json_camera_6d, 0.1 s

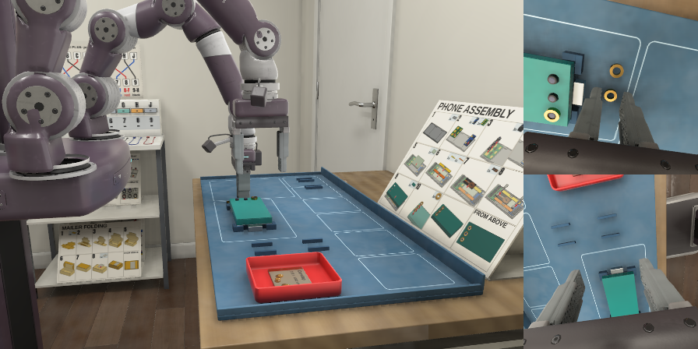R -2 -17 795, 1 97 22, -99 5 -16, 70. L -48 52 1092, 0 97 23, -17 -22 96, 25. Base. Camera 324, -1 -97 -22
{"right": {"position": [-0.002, -0.017, 0.795], "rotation": [0.169, 0.218, -0.961, -0.986, 0.048, -0.162], "gripper": 0.070}, "left": {"position": [-0.048, 0.052, 1.092], "rotation": [-0.986, 0.037, -0.165, -0.170, -0.223, 0.960], "gripper": 0.025}, "base": [0.000, 0.000, 0.000]}

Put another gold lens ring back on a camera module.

{"right": {"position": [-0.002, -0.017, 0.795], "rotation": [0.169, 0.218, -0.961, -0.986, 0.048, -0.162], "gripper": 0.070}, "left": {"position": [-0.049, 0.055, 1.092], "rotation": [-0.986, 0.041, -0.164, -0.170, -0.223, 0.960], "gripper": 0.028}, "base": [0.000, 0.000, 0.000]}
